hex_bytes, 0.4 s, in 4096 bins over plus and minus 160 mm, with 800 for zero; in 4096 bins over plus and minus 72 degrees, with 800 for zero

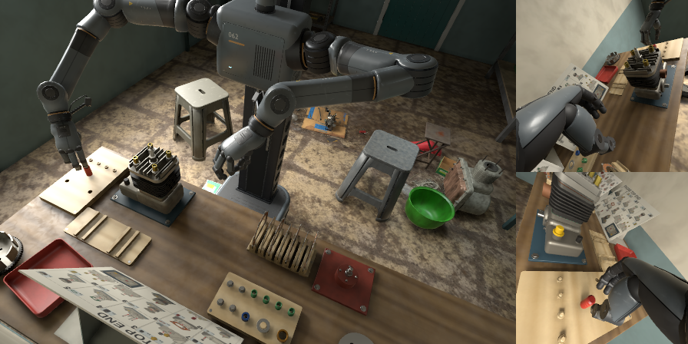R -519 763 728, 1 100 0, 42 -1 -91, 28, tips 17 24 123, 25 68 124, 6 69 124, -13 40 66. L -12 589 569, 0 100 0, 87 0 50, 47, tips 17 -15 124, 26 -78 125, 6 -78 125, -13 -40 66. Base. Camera 832, 7 72 69, 100 -9 0

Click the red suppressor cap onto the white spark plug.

83E7F48BB8017F9800B148007E880E7FC81780C80081880D800800800800800800800800800818800800800800800800800800800800800800800800800
